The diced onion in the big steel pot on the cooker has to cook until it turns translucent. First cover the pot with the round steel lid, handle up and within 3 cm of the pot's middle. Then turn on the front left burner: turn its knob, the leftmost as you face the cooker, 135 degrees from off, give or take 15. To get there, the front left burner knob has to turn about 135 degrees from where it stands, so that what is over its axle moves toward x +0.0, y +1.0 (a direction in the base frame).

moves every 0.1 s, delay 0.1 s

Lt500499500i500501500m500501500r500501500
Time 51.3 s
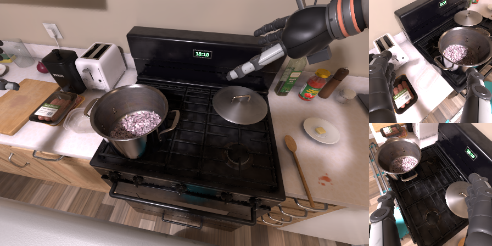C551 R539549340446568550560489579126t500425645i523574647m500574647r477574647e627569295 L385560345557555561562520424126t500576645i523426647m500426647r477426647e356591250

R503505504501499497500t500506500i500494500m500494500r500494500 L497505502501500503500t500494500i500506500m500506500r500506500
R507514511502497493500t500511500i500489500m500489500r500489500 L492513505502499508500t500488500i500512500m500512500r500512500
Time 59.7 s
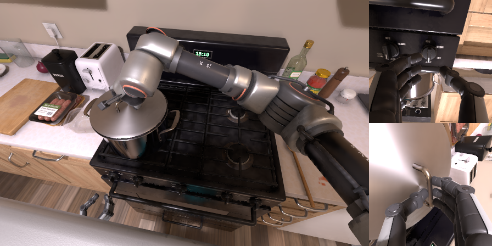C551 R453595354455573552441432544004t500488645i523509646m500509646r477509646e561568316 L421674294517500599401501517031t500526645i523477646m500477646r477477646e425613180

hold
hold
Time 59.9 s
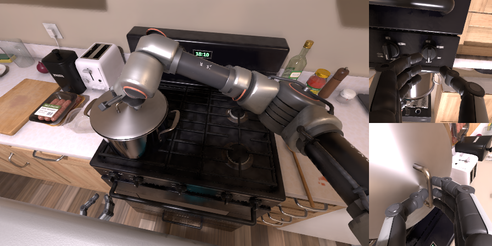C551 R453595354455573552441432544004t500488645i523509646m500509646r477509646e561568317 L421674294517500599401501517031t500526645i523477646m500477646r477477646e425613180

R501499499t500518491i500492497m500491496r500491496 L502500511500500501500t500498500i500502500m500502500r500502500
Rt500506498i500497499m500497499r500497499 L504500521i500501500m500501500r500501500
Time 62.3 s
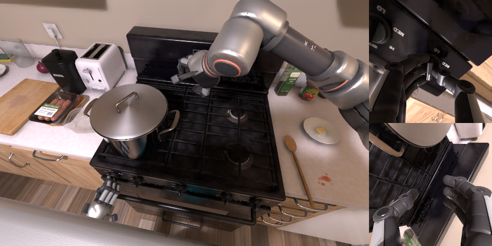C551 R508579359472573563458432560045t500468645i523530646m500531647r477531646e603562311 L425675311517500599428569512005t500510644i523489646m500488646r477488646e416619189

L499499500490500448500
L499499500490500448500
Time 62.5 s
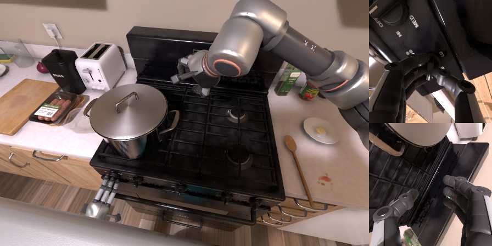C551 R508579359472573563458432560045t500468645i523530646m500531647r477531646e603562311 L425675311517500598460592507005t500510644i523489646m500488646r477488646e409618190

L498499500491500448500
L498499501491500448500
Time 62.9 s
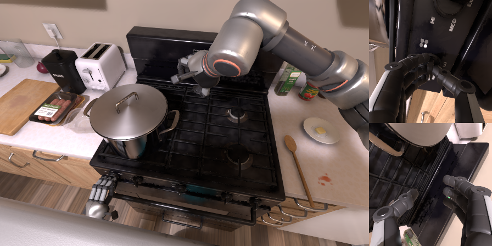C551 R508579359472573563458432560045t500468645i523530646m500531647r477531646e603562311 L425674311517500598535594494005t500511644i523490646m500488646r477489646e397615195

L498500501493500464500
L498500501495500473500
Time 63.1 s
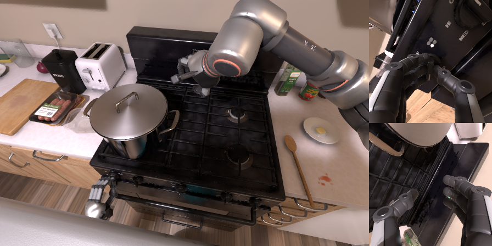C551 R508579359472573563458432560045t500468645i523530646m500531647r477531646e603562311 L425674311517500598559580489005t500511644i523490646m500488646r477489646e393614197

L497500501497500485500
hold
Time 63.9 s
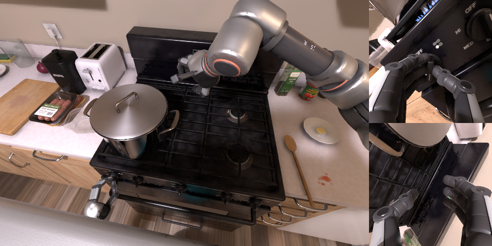C551 R508579359472573563458432560045t500468645i523530646m500531647r477531646e602562311 L425674311517500598569571487005t500511644i523490646m500488646r477489646e391613198

hold
L497500500t500489495i500506498m500506498r500507498
L497500498t500499500i500501500m500501500r500501500
L497500496t500501500i500499500m500499500r500499500
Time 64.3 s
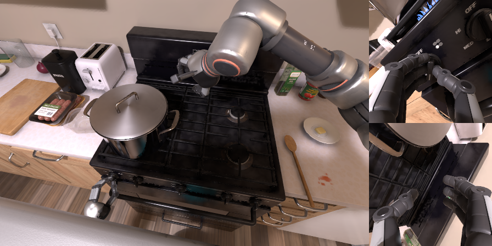C551 R508579359472573563458432560045t500468645i523530646m500531647r477531646e602562311 L425674311517500598569571487006t500512645i523489646m500488647r477488647e391613198

L496501493t500501500i500498500m500498500r500498500
L496500485t500501499i500498500m500497500r500497500
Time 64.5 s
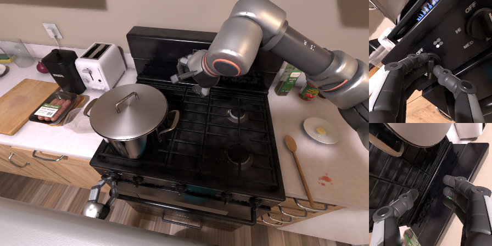C551 R508579359472573563458432560045t500468645i523530646m500531647r477531646e603562311 L424675309517501598569571487009t500514645i523488647m500487647r477488647e391612197

L496499477t500501499i500497500m500497500r500496500
L494500469t500508499i500492500m500492500r500491500
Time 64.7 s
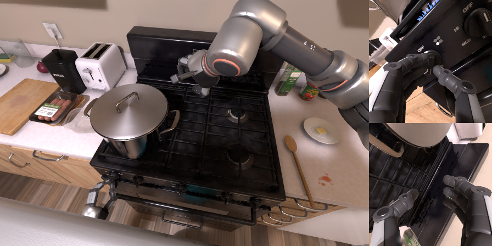C551 R508579359472573563458432560045t500468645i523530646m500531647r477531646e603562311 L423674305517501598569571487011t500514645i523487647m500485647r477486647e390610195

L493500464t500514500i500486500m500487500r500487500
L494500466t500514500i500487500m500488500r500488500
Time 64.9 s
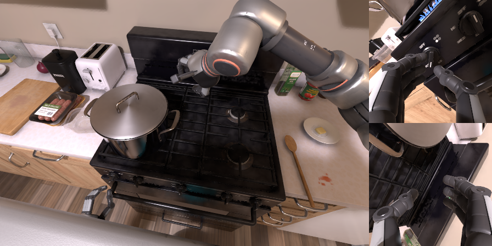C551 R508579359472573563458432560045t500468645i523530646m500531647r477531646e603562311 L422674297517501598569571487021t500519645i523481646m500480647r477480647e389606193

L495500472t500511500
L496500480t500506500
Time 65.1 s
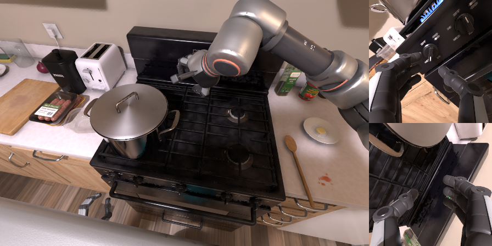C551 R508579359472573563458432560045t500468645i523530646m500531647r477531646e603562311 L421674290517501598569571487035t500527645i523474647m500474647r477474647e388603191

L498500487
L499500494i500499500
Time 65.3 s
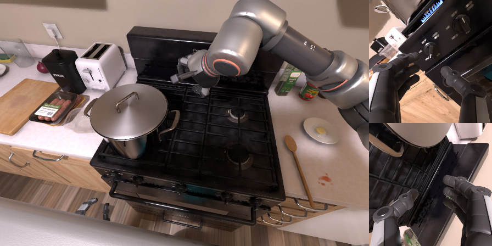C551 R508579359472573563458432560045t500468645i523530646m500531647r477531646e603562311 L420674287517501598569571487039t500529645i523473647m500472647r477472647e388602190

hold
hold
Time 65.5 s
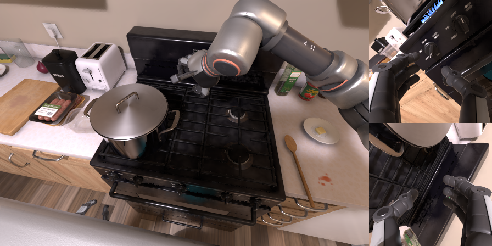C551 R508579359472573563458432560045t500468645i523530646m500531647r477531646e603562311 L420674287517500598569571488039t500529645i523472647m500472647r477472647e388602189

hold
hold
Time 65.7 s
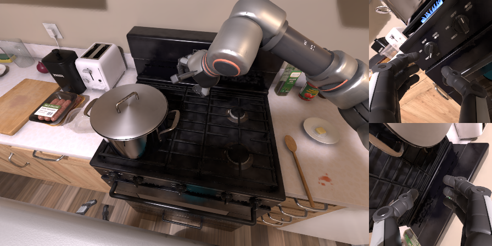C551 R508579359472573563458432560045t500468645i523530646m500531647r477531646e603562311 L420674287517500598569571488039t500529645i523472647m500472647r477472647e388602189

hold
hold
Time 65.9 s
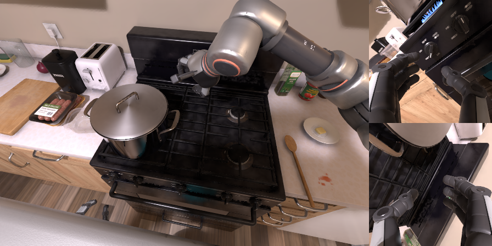C551 R508579359472573563458432560045t500468645i523530646m500531647r477531646e603562311 L420674287517500598569571488040t500529645i523472647m500472647r477472647e388602189

hold
hold
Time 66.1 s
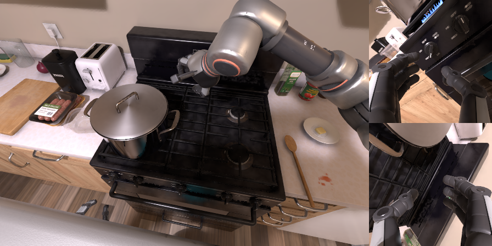C551 R508579359472573563458432560045t500468645i523530646m500531647r477531646e603562311 L420674287517500598569571488040t500529645i523472647m500472647r477472647e388602189

hold
hold
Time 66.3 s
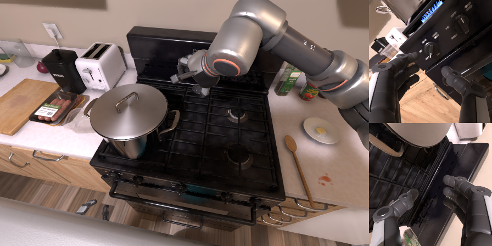C551 R508579359472573563458432560045t500468645i523530646m500531647r477531646e603562311 L420674287517500598569571488040t500529645i523472647m500472647r477472647e388602189

done
